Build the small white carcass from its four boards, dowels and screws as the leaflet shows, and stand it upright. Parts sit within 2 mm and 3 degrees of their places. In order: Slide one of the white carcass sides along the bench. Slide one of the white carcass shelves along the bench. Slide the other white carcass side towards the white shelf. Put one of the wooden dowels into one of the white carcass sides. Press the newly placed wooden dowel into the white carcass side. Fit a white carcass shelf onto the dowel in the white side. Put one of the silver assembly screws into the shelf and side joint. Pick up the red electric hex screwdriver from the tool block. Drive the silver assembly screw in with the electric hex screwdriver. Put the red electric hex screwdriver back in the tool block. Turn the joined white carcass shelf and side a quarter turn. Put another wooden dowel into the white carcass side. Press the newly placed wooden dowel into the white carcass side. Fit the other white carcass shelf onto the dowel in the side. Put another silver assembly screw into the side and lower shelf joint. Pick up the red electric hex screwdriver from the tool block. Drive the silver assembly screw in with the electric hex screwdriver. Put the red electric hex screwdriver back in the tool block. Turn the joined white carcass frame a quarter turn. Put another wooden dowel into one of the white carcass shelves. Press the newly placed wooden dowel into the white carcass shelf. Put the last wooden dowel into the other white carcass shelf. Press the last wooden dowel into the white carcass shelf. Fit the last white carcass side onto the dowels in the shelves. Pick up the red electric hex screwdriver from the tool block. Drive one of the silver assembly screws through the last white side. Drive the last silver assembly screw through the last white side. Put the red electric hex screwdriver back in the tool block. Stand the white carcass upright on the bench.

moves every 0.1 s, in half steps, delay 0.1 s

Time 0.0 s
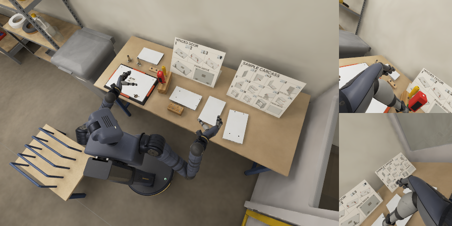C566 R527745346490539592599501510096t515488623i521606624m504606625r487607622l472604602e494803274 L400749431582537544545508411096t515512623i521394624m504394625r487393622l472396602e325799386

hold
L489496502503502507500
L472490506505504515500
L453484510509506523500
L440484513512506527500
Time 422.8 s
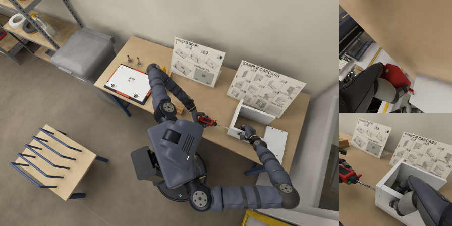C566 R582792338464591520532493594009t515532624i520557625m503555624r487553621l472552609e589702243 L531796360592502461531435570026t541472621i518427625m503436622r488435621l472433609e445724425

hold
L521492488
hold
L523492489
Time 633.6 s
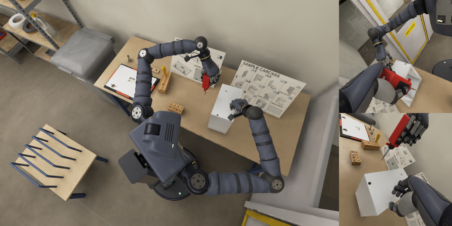C566 R564743356500600502479498598020t515529624i521564625m504565625r487566622l472568609e585718256 L528720396500600493445506583030t535475623i519426626m504434624r488438621l472417610e441689423

L487504495500504500500
R498500498 L464514494498508500500
R498502500 L444532496498514500500
R500502500 L427548496500518500500
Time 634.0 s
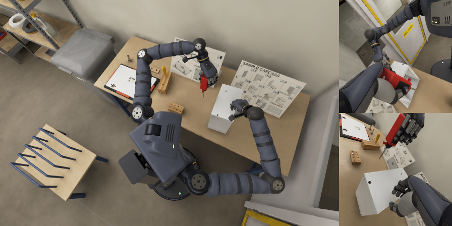C566 R565743355500600502479498598021t515529624i521564625m504565625r487566622l472568609e585718256 L523723395500600493448506585030t535475623i519426626m504434624r488438621l472417610e438690424

L418558498502518500500
L418560498502518500500
L418560498502516500500
L418562498504514501500
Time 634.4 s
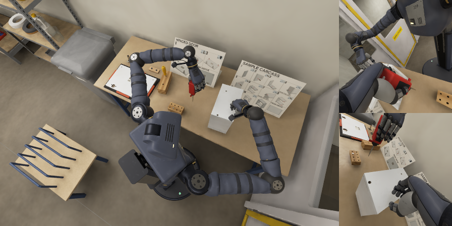C566 R565743355500600502478498598021t515529624i521564625m504565625r487566622l472568609e585718256 L506736395499600494461505592030t535475623i519426626m504434624r488438621l472417610e424698425

L418562500506512501500
L418562500506512501500
L420560501504512501500
L422558501504512501500
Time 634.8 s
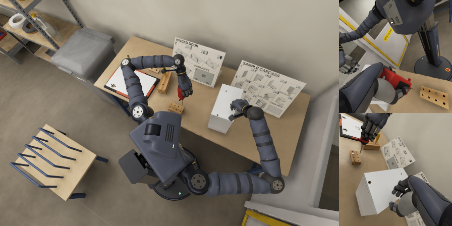C566 R565743355500600502478498598021t515529624i521564625m504565625r487566622l472568609e585718256 L487750395499600498469501595030t535475623i519426626m504434624r488438621l472417610e408705423

L430552501504512499500
L440544501504510499500
L455534500504508501500
L469524501
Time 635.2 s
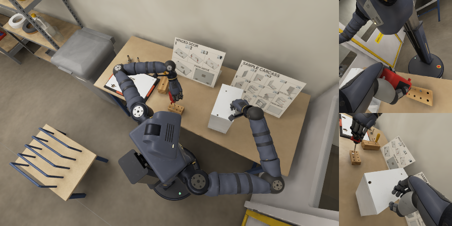C566 R565743355500600502478498598021t515529624i521564625m504565625r487566622l472568609e585718256 L473761395500600502477498597030t535475623i519426626m504434624r488438621l472417610e394711417

L484514500500502500500
L494504501500502500500
hold
hold
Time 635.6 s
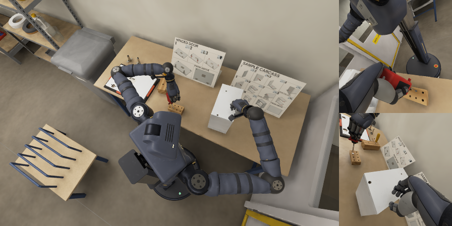C566 R565744355500600502479498598021t515529624i521564625m504565625r487566622l472568609e585718256 L470764396500600502479498598030t535475623i519426626m504434624r488438621l472417610e391713415

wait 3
L498496498
L497494495
hold
L498496498
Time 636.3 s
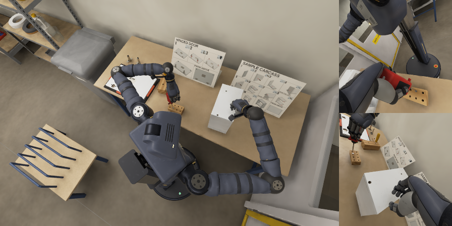C566 R565744355500600502478498598021t515529624i521564625m504565625r487566622l472568609e585718256 L469764395500600502479498598030t535475623i519426626m504434624r488438621l472417610e390713415

hold
hold
L502506502500500498500
L503514505
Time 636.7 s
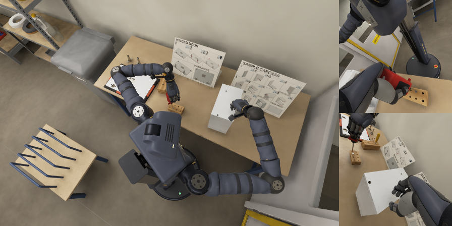C566 R565744355500600502478498598021t515529624i521564625m504565625r487566622l472568609e585718256 L469764395500600502479498598030t535475623i519426626m504434624r488438621l472417610e390713415

L502510502500500498500
L500502500
hold
hold
hold
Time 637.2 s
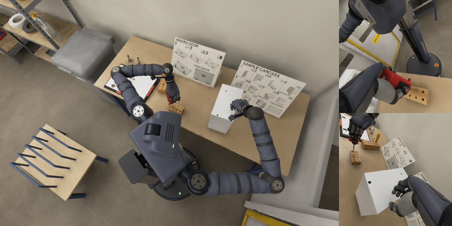C566 R565744355500600502478498598021t515529624i521564625m504565625r487566622l472568609e585718256 L470766396501600503479498598030t535475623i519426626m504434624r488438621l472417610e390713415

L500500500
L502504500
L502506500
L500504500
L500504498
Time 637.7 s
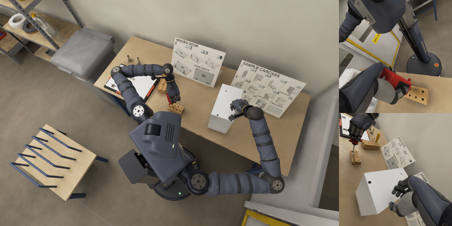C566 R565744355500600502478498598021t515529624i521564625m504565625r487566622l472568609e585718256 L470767396501600503479498598030t535475623i519426626m504434624r488438621l472417610e390713415

L500504498
hold
L500502500
hold
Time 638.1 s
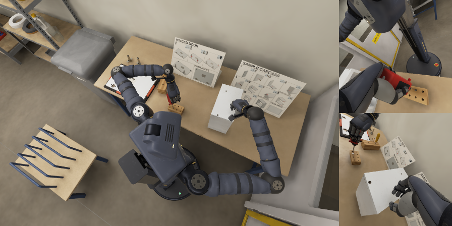C566 R565744355500600502478498598021t515529624i521564625m504565625r487566622l472568609e585718256 L470768396501600503479498598030t535475623i519426626m504434624r488438621l472417610e390713415

hold
L498496500t498456479i500531490m501511495
L498490500
L500484500
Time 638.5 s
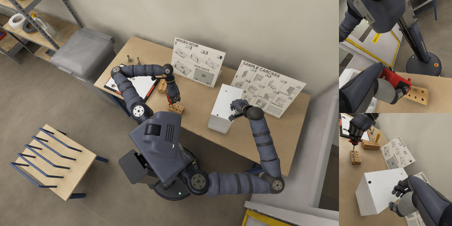C566 R565744355500600502478498598021t515529624i521564625m504565625r487566622l472568609e585718256 L470768396501600503479498598029t535475623i518426626m504434624r488438621l472417610e390713415

L500482500i502529491
L500480498
L500478498
L500476498
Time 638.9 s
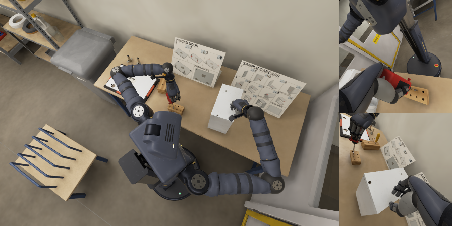C566 R565744355500600502478498598021t515529624i521564625m504565625r487566622l472568609e585718256 L470764396501600503479498598029t536474623i516427625m504434624r488438621l472417610e390713415

L500472500
L500468500
L500464498
L500464498
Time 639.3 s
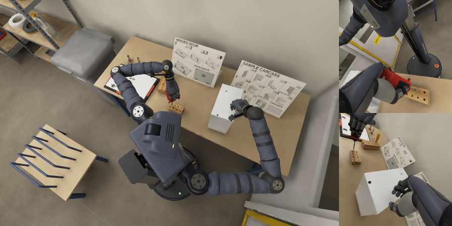C566 R565744355500600502478498598021t515529624i521564625m504565625r487566622l472568609e585718256 L470758396501600503479498598029t535474623i516427625m504434624r488438621l472417610e390712415

L500468500
L500480500
L500492500
hold
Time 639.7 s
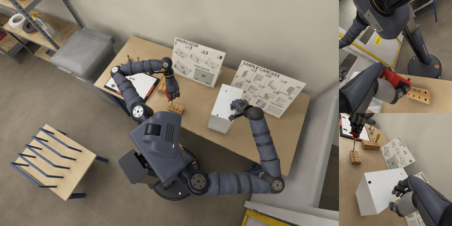C566 R565744355500600502478498598021t515529624i521564625m504565625r487566622l472568609e585718256 L470753396501600503479498598029t535474623i516427625m504434624r488438621l472417610e391712415

hold
R505502505500490500500 L513474488502498500500
R509504514498480502500 L529450478504498499500
R514506519498472502500 L543434473504498499500e543466520
R518506522498466502500 L550426470
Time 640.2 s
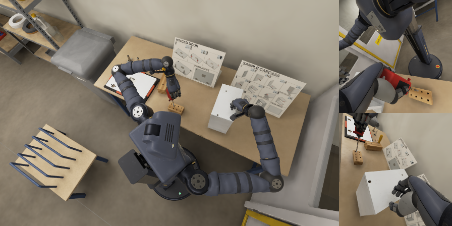C566 R566744357499600501471499596021t515529624i521564625m504565625r487566622l472568609e585718258 L473748394502600504478496598029t536474623i516427625m504434624r488438621l472417610e394710417

R519504527498466502500 L554422467502498500500
R520504531498466500500 L557426465502498500500
R522502538500466498500 L559428466
R523502544500466498500 L561430464500498500500
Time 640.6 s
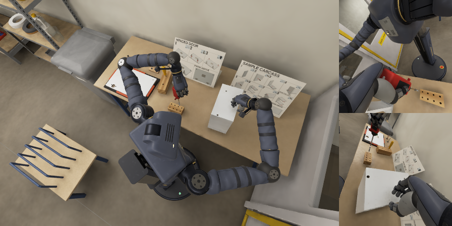C566 R570745363498600499448500585021t515529624i521564625m504565625r487566622l472568609e584720269 L485731387501600506477494597029t536474623i516427625m504434624r488438621l472417610e407700422

R524504548500470498500 L565434465
R525506544502476498500 L569438466
R515504526502486498500 L571440464498502500500e582448491
R505502507 L574444461
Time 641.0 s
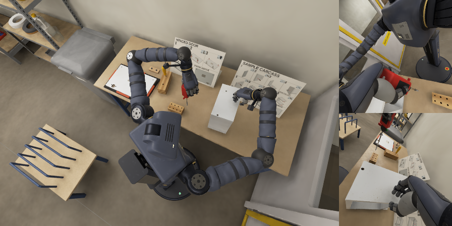C566 R575746373499600499430500571021t515529624i521564625m504565625r487566622l472568609e580719284 L499717380501600506476494597029t536474623i516427625m504434624r488438621l472417610e425689423

L576448459498500502500
L578452460
L581458458500502500500
L583466459500502500500
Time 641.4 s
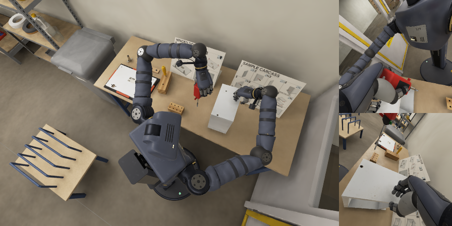C566 R576746374500600500428500570021t515529624i521564625m504565625r487566622l472568609e580719285 L516706371499600505477495597029t536474623i516427625m504434624r488438621l472417610e444679419

L581476456498502500500
L578484454
L567492457
L553500465
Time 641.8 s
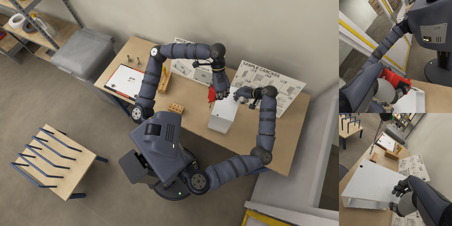C566 R576746374500600500428500570021t515529624i521564625m504565625r487566622l472568609e580719285 L534700362499600504479496598029t536474623i516427625m504434624r488438621l472417610e463674411

L538504476498500498500
L524504483
L510502490
hold
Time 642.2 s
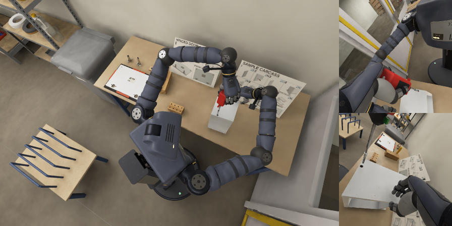C566 R576746374500600500428500570021t515529624i521564625m504565625r487566622l472568609e580719285 L544701356500600503479497598029t536474623i516427625m504434624r488438621l472417610e472674406

L498498500
hold
hold
R500508500
R500516500
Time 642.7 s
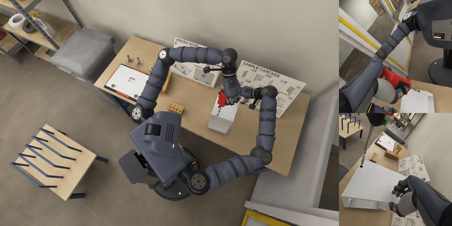C566 R576746374500600500428500570021t515529624i521564625m504565625r487566622l472568609e580719285 L544701355500600503479497598029t536474623i516427625m504434624r488438621l472417610e472674406

R498518500500498500500
R498516500
R500516500
R500514500
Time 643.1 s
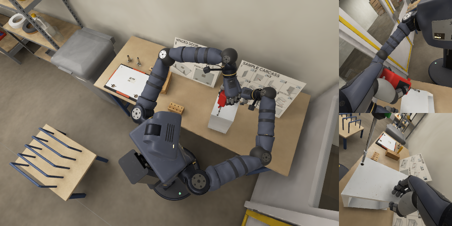C566 R576750374500600500428500569021t515529624i521564625m504565625r487566622l472568609e580721285 L544701355500600503479497598029t536474623i516427625m504434624r488438621l472417610e472674406

R500510500
R500512500i500501501
R500516500
R500522498m499501501
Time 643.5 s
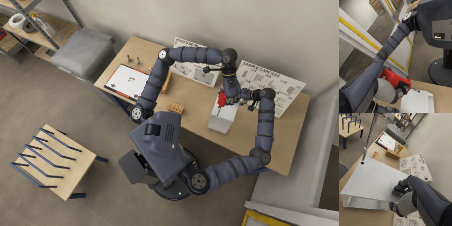C566 R575752374499600501428499569020t515529624i521563624m504564625r487566622l472568609e580722285 L544701355500600503478497598029t536474623i516427625m504434624r488438621l472417610e472674406

R502526498i500504501
R505530497i500505502
R505530497i500506502
Ri500507503m500502502
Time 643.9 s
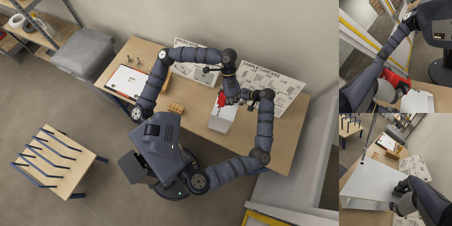C566 R575752374499600502428498569018t515529624i521561624m504563624r487566622l472568609e580723285 L544701355500600503478497598029t536474623i516427625m504434624r488438621l472417610e472674406

Ri500508503m500503502
Ri500509503
Ri501510503 Li503529491m500511494
R504534499i501510503e501504496
R504538499i501511503m501503502
Ri501512503
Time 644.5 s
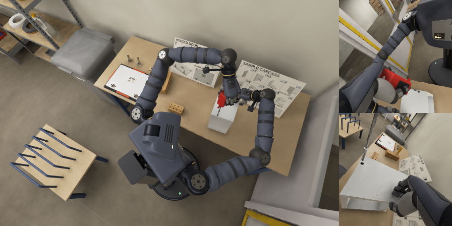C566 R575752374499600502428498569018t515529624i521561625m504564625r487566622l472568609e580722285 L544701355500600503478497598029t535474623i517426626m503435623r488438621l472417610e472674406

Ri501513503m500504502
Rm500504502
Ri501514503
Ri501515503m500504502
Ri501515503 L505504505
Ri501516503m500504502 L503510505
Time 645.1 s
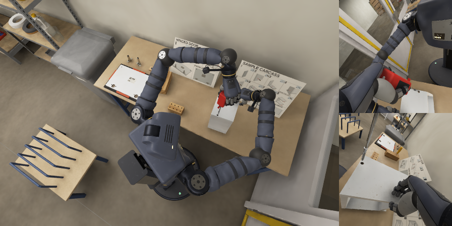C566 R575752374499600503428497569019t515529624i521562625m504565625r487566622l472568609e580722285 L544701355500600503479497598029t535474623i517426626m503435623r488438621l472417610e472674406

L503514505500502502500
Ri501516503 L503512505
Ri501517503 L503510503
Rm499503502 L503508505e496494499
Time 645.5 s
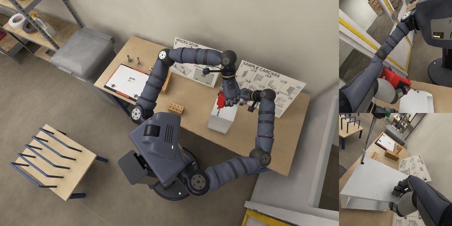C566 R575752374499600503428497569020t515529624i521562625m504565625r487566622l472568609e580722284 L544704355500600504480497598029t535474623i517426626m503435623r488438621l472417610e473675406

Ri501518503 L505506505e496494499
R502540500 L505506505
L505508505
Ri501519503 L505510507
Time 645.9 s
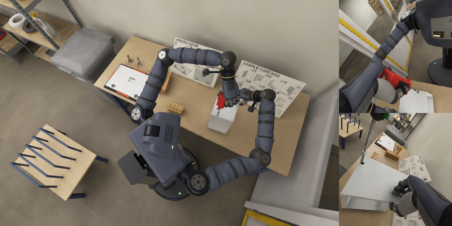C566 R575752374499600503428497569020t515529624i521563625m504565625r487566622l472568609e580722284 L543705354500600503479497598029t535474623i517426625m503435623r488438621l472417610e472674406

L507512508
Ri502520503 L507516508m501510496
L507518508
L507522508
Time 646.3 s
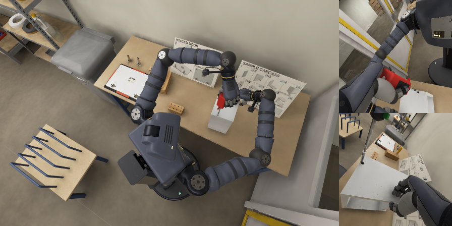C566 R575751374499600503428497569020t515529624i521563625m504566625r487566622l472568609e580722284 L544705354501600503479497598029t535474623i517426625m502435623r488438621l472417610e472675406

Ri502520503m500502502 L506524510
Ri502520503 L506526510502500502500t488457479i503531490m502509497
hold
Ri502520502
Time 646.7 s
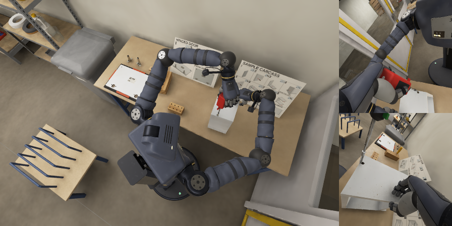C566 R575751374499600503428497569021t515529624i521564625m504566626r487566622l472568609e580722284 L543705354501600503479497598030t533475623i518426626m503434624r488438621l472417610e472675406

Rm500501501
hold
L507510508
hold
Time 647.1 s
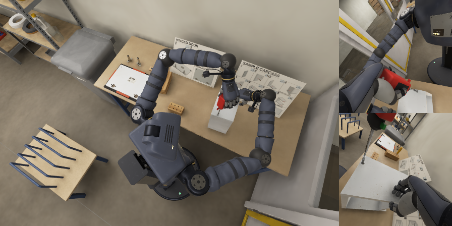C566 R575752374498600503428497569021t515529624i522565625m504566625r487566622l472568609e580722284 L544708355499600504479496598032t529476623i518426626m503432625r488438621l472417610e472676407

hold
Ri501519503m500500502
hold
Rm500500501
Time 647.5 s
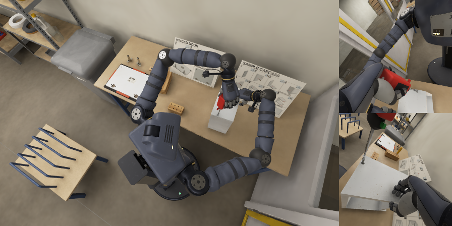C566 R575751374498600503428497569022t515529624i521565625m504566626r487566622l472568609e580722284 L544708354500600504479496598032t529476624i519426626m503432625r488438621l472417610e472676407

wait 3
Ri500518502m500499500
L506502510t496455478m501513495
L508504512
hold
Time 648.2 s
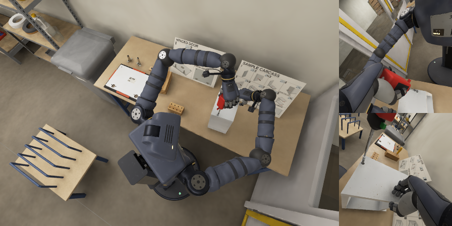C566 R575751374498600503428497569021t515529624i521565625m504565626r487566622l472568609e580722284 L544708355500600504479496598032t529476624i519426626m503432625r488438621l472417610e472676407

hold
hold
Rm501499500 L505502505
L503504505t497455478
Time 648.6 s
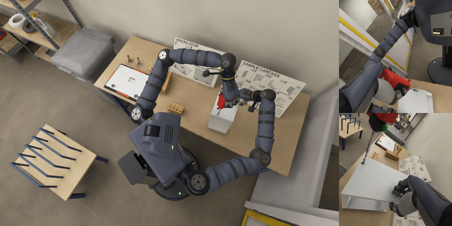C566 R575751374498600503428497569021t515529624i521565625m504565625r487566622l472568609e580722284 L544708355500600504479496598032t529476624i519426626m503432625r488438621l472417610e472676407

L501508506
hold
Ri501517503m499500501 L503506507
L505508505
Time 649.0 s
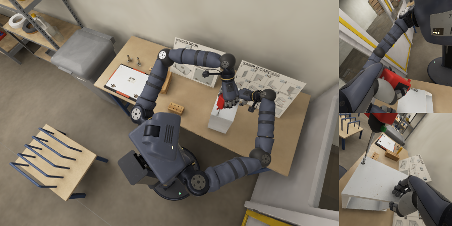C566 R575751374498600503428497569021t515529624i521566625m505564625r487566622l472568609e580722284 L544709355500600504479496598032t529476623i519426626m503432625r488438621l472417610e472676408

L505508507
Rm500501500 L505510507
Ri501517502m500501500
hold
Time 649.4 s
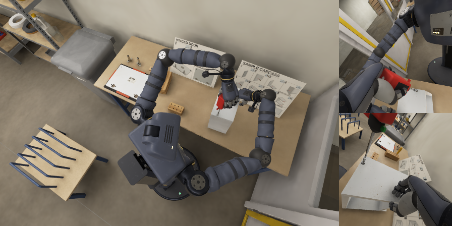C566 R575751374498600503428497569021t515529624i521565626m504564626r487566622l472568609e580722284 L543709355500600504479496598032t530476623i519426626m503432624r488438621l472417610e472676408

hold
hold
Ri502516502
hold
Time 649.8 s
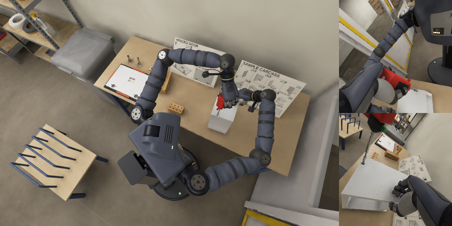C566 R575751374498600503428497569021t515529624i521565626m504564626r487566622l472568609e580722284 L543709355500600504479496598031t532475623i518426626m503433624r488438621l472417610e472677408

Rm500501499 L505510507
hold
Rm500501500
hold
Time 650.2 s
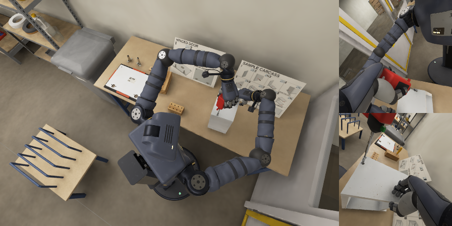C566 R575751374498600503428497569021t515529624i521565625m504565625r487566622l472568609e580722285 L543710355500600504478496598031t532475623i518426626m503433624r488438621l472417610e472677408

Ri501516503
hold
hold
hold
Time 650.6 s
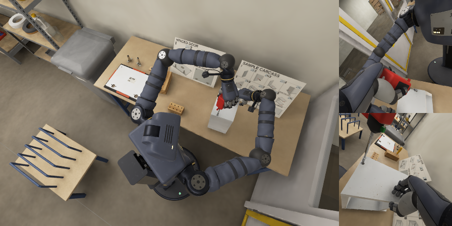C566 R575751374498600503428497569021t515529624i521565625m504565625r487566622l472568609e580722285 L544710355500600504478496598031t532475623i518426626m503433624r488438621l472417610e472677408

hold
hold
hold
Ri501515502 L505508505
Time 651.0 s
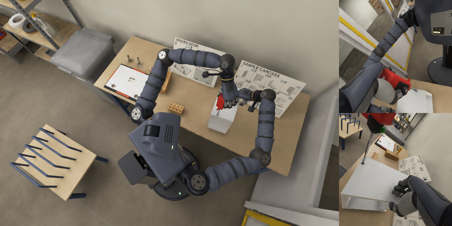C566 R575751374498600503428497569021t515529624i521565626m504565625r487566622l472568609e580722285 L544710355500600504478496598031t532475623i518426626m503433624r488438621l472417610e472677408

L505512505
L505516507
L507518508
L507520508
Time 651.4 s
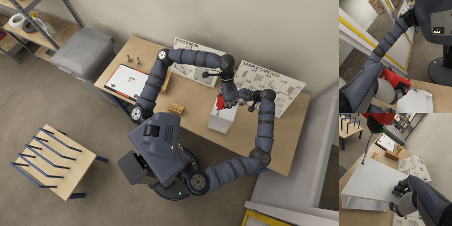C566 R575751374498600503428497569021t515529624i521565625m504565625r487566622l472568609e580722285 L543710355500600504478496598031t532475623i518426626m503433624r488438621l472417610e471677408

Ri501515503
Rm500499500 L507522508
hold
hold
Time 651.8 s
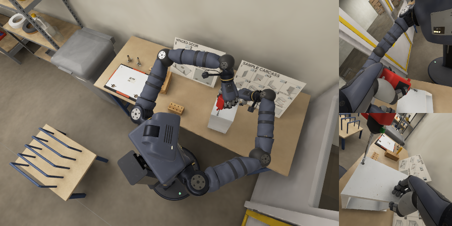C566 R575751374498600503428497569021t515529624i521565625m504565625r487566622l472568609e580722285 L543710355500600504478496598030t533475623i518426626m503434624r488438621l472417610e471677408

hold
hold
Rm500501500 Lt491456479m501510497
hold
